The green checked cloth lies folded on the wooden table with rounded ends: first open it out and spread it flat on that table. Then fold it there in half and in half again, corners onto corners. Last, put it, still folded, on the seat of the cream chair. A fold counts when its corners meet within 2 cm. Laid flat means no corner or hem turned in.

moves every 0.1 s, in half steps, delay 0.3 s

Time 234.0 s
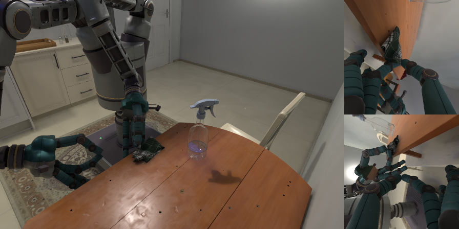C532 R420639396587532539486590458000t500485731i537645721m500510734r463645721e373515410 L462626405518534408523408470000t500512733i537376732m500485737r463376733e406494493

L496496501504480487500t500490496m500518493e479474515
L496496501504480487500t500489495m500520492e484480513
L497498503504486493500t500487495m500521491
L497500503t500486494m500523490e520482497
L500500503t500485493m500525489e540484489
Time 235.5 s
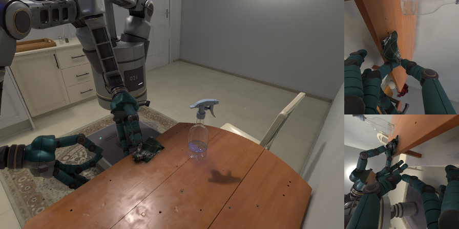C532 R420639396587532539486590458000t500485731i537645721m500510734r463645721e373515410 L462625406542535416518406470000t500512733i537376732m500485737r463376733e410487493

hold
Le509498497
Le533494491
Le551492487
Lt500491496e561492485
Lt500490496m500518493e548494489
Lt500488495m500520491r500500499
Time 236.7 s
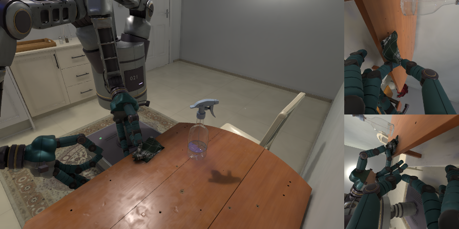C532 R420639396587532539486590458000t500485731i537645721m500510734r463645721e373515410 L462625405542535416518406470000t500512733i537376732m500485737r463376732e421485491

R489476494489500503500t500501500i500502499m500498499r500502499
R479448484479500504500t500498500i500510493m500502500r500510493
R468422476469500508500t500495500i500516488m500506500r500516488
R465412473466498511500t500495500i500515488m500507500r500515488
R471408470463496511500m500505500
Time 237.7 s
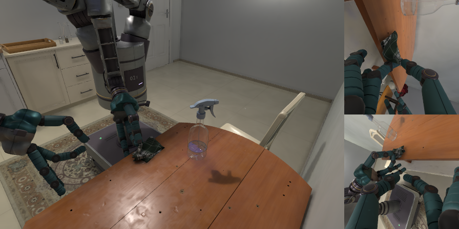C532 R411614386581554524479564427009t500480731i537664707m500517734r463663707e375476418 L462625406542535416518406470000t500512733i537376732m500485737r463376732e421486490

R550446454463460519500m500499500
R553456460464458518500
R557476472467456515500
R562494481467454512500
R569518497470452507500e545498506
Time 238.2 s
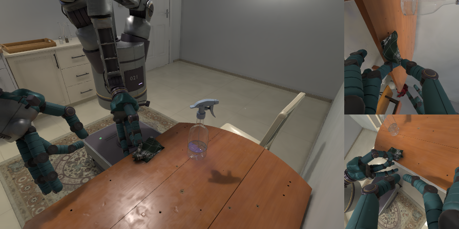C532 R421600375563574525497535406007t500481731i537664706m500516734r463664706e387457428 L462625405542535416518406470000t500512733i537376732m500485737r463376732e421486491

R575536508473452504500e533506499
R578552517475452502500e517516492 L499500501
R580558519475452500500e510520487
R580562522476450498500e510528485
R579560521476452498500e507532482
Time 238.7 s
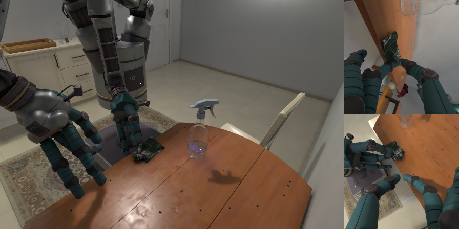C532 R438605373546584529536512407006t500481731i537664706m500516734r463664706e397456429 L462625405542535416518406470000t500512733i537376732m500485737r463376732e421485491

R572554519479456498500e506532483
R559544518483464497500e506528486 L500500503
R534524512489480497500e503516492
R511510506e499506496
Re493500498
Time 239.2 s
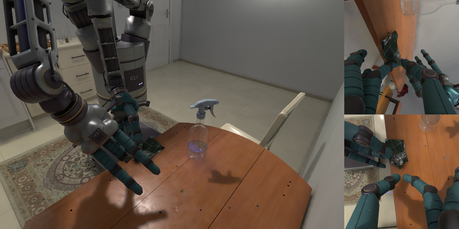C532 R456620378535588531570497429006t500481731i537664706m500516734r463664706e400464425 L462625405542535416518406470000t500512733i537376732m500485737r463376732e421485491

hold
hold
hold
hold
hold
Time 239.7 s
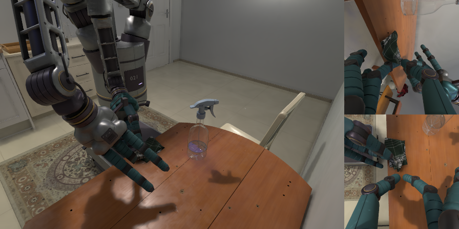C532 R458621378535589529572495431006t500481731i537664706m500516734r463664706e399464425 L462625405542535416518406470000t500512733i537376732m500485737r463376732e421485491

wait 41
R499500504500502500500 L501500499
R498502507500504500500t500504500m500496500e510498502 L504500496503500500500
R496504510500506500500e513496504 L507500493504500501500
R497504511500508500500t500504500m500495500e513496504 L507498493506500503500t500491496
R496504510500508500500t500504500m500496500e510496504 L507500493506498503500
R498500507500506500500t500501500m500499500e511498503 L506498494m500516494
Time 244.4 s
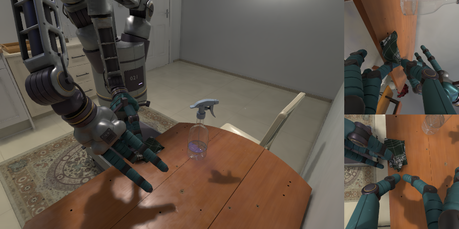C532 R457621379536589529570495429001t500484731i537664706m500513734r463664706e400463426 L463625404542536417518407469000t500512733i537376732m500485737r463376732e422484491

Rt500503499i500498502m500495498r500498502e510500502 L504500499503500500500t500492497m500515494
R500500503t500503499i500490508m500494498r500490508
R500500503500500500500i500490508m500495498r500490508
Rt500502499i500490508r500490508
Ri500490507r500491507
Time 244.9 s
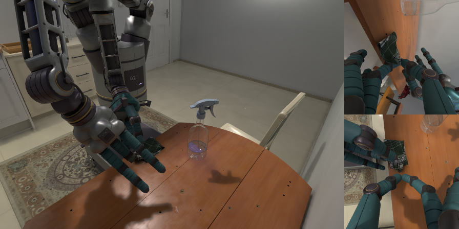C532 R457622380537589527567495426000t500486732i537661709m500510734r463661709e402462427 L464625403542539418519408466000t500512733i537376732m500485737r463376732e424482491

Ri500491506r500491506
Ri500494504r500494504
hold
hold
hold
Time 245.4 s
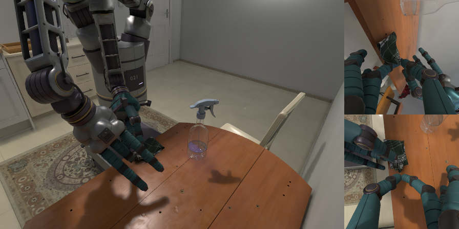C532 R457622380537589527567495426000t500486732i537646720m500510734r463646720e402462427 L464625403542539418519408466000t500512733i537376732m500485737r463376732e424482491

Rm500497498
hold
Rm500497499
hold
Rt500501499
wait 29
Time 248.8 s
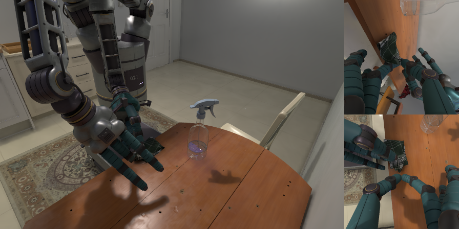C532 R457622380537589527567495426000t500485731i537645721m500510734r463646721e402462427 L464625403542539418519408466000t500512733i537376732m500485737r463376732e424482491

hold
R504502513497500497500
R508506523494498494500e501492504 L499500501
R512510533493498490500e504490507 L499500501503498500500
R515512533492498489500 L500500500
R512516530492498491500 L501500499
R510516524494498494500 L501500499501500501500
R507518516497498497500 L501500496
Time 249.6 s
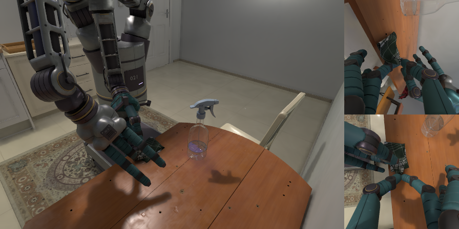C532 R460624385543587523567487427000t500485731i537645721m500510734r463646721e401460428 L464625403542540419520409465000t500512733i537376732m500485737r463376732e423481491

R504520510499500499500t500504499i500501499m500494498r500501499 L502500493501500501500
R501520504t500509497i500498501m500487494r500498501 L502502493503500500500
R501518504t500512496i500492505m500482492r500491505 L502500493504500501500
R504514501i500490506r500489506 L502500493
R506512503t500511495i500489506r500489506 L502500493m500516494
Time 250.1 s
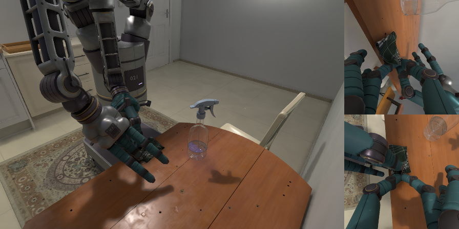C532 R461629388544587522568484428000t500486731i537644721m500509734r463645721e400461427 L464625401542542420520409463000t500512733i537376732m500485737r463376732e424481491

R506510503i500489506r500491505 L501502496501500501500m500515494
R503510503i500490505r500492504
Rr500493504 L501500499
Ri500495502r500495503
hold
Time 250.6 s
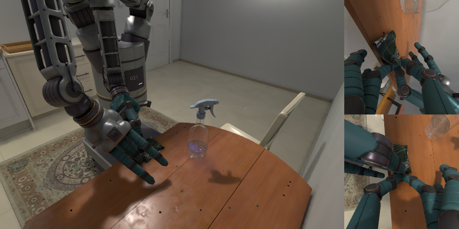C532 R462631388544587522568484428000t500487731i537628730m500509734r463629730e401463426 L465625399542544420521410462000t500512733i537376732m500485737r463376732e426480491

Rr500498501 L500500503
hold
hold
hold
hold
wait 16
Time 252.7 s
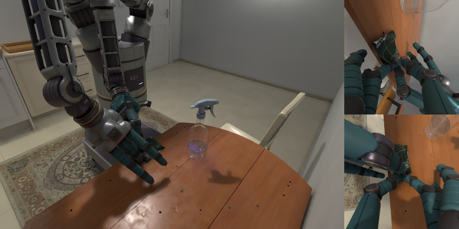C532 R462631388544587522568484428000t500487731i537625732m500509734r463625732e401463426 L465625399542544420521410462000t500512733i537376732m500485737r463376732e426480491

hold
hold
hold
hold
hold
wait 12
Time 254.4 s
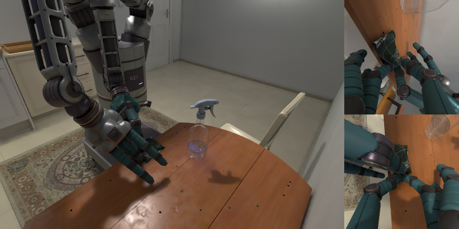C532 R462631388544587522568484428000t500487731i537625732m500509734r463625732e401463426 L465625399542544420521410462000t500512733i537376732m500485737r463376732e426480491

hold
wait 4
R501508504500500500500
R501508501504496504500t500507497i500504498m500487494r500504498
R501506501508494509500t500494500i500520489m500503498r500520489 L500500500
R501506501507494510500t500481501i500527484m500519500r500532481e548518501
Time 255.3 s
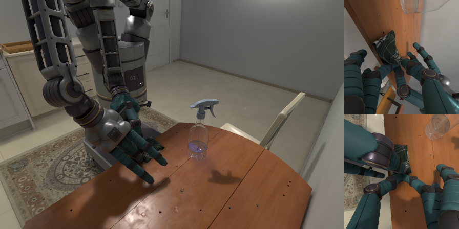C532 R462631388544587522568484428000t500487731i537625732m500509734r463625732e401463426 L465625399542544420521410462000t500512733i537376732m500485737r463376732e426480491

R500504503504496507500t500479501i500529482m500523501r500527482e542512503 L501500499501500501500
Rt500476502i500521485m500520502r500520485
R497504503501498501500t500480502i500512490m500509501r500511491
R497506503501498501500t500483502 L500500500
R496506504500498503500t500487502
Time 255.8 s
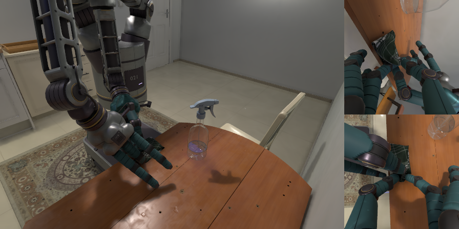C532 R462631388538588529571492430031t500471730i537659711m500531734r463658712e410466426 L465625398541544421522410461000t500512733i537376732m500485737r463376732e426479491

R497506506500498503500t500490502 L501500499
R497506506500498503500i500501500
Rt500495502e513510499 L500500500501500499500
R496506504500498500500
R496506504500498500500t500498503e521508502 L501500499e513496499
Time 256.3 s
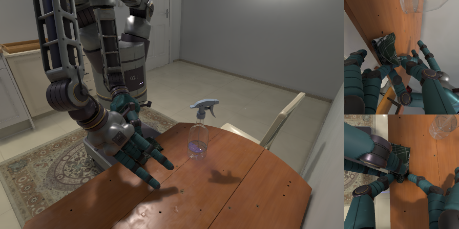C532 R462631388536588531572494431045t500459731i537665706m500533735r463664706e411466427 L465625398541545421522411461000t500512733i537376732m500485737r463376732e427479491

Re523508503 Le524496496
Rt500499502
R497508506499498501500t500500501 L501500501501500501500
Rt500500501
Rt500500501 L500500500
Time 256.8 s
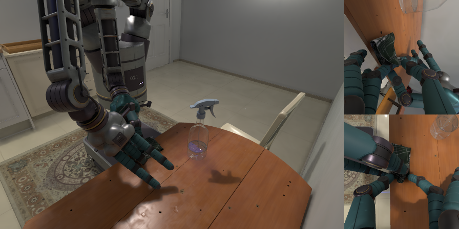C532 R462630388535588532573495432045t500460733i537664707m500533735r463664706e416467428 L465625397542545421522411460000t500512733i537376732m500485737r463376732e429479491

Rt500500501
hold
R499508501499500499500t500501500 L500500503
hold
hold
hold
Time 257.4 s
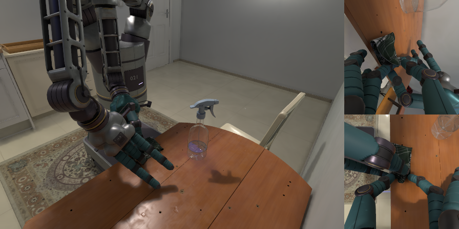C532 R461631388534588533573496432042t500462733i537664707m500533735r463664706e416468428 L465625397542546422522411460000t500512733i537376732m500485737r463376732e429478491

Rt500501499
hold
hold
Rt500502500
Rt500502500
hold
hold
hold
Rt500503500
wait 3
Rt500503499
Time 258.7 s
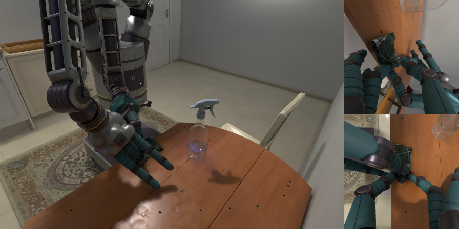C532 R461631388534588533573497432041t500463732i537664707m500533735r463664706e416468427 L465625397542546421522411460000t500512733i537376732m500485737r463376732e429478491

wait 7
Rt500501500
hold
hold
hold
hold
hold
Rt500501501
hold
hold
hold
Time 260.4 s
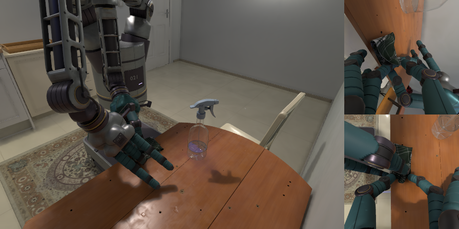C532 R461631388534588533573497432040t500465732i537664707m500533735r463664706e416468427 L465625397542546421522411460000t500512733i537376732m500485737r463376732e429478491

Rt500501500
Rt500500499
Rt500500499
hold
hold
Rt500500501
hold
hold
hold
R500506503
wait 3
L500500503
R499498501 L500498506
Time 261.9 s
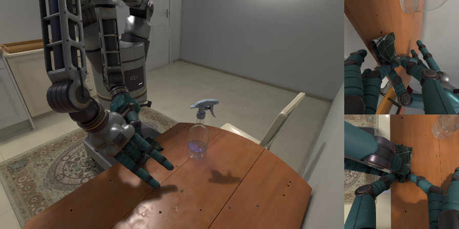C532 R461631388534588533573497432040t500464732i537664707m500533735r463664706e416468428 L465625397542546421522411460000t500512733i537376732m500485737r463376732e429478491

R499490501496502499500t500503500m500497500 L500498508
R493482498496504499500t500509500m500491500 L500498511
R486476497497506497500t500513500m500488500 L501498513497498500500
R479478493497508497500t500503499i500499500m500496499r500499501 L501498513
R476482493499510499500t500508497i500496504m500488496r500495504 L500500511
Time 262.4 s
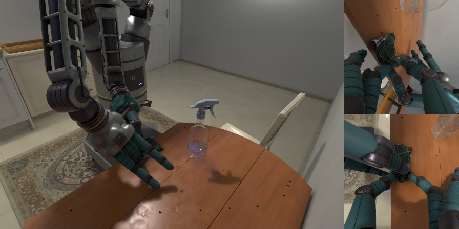C532 R461630388535588531573496432038t500466732i537664707m500532735r463664706e415465428 L465625398542546422522411460000t500512733i537376732m500485737r463376732e429478492

R476484493499512499500t500504500i500501499m500496500r500500499 L501500510499500499500
R476484493499512499500t500504499i500503497m500495499r500500499 L503500511
R479486493499510499500t500507498i500497502m500491497r500492506 L503500511499500499500
R483488494499508499500t500498501i500502498m500502501r500502499 L500498508
R490494498t500501500i500499500m500497500r500500501 L500500506
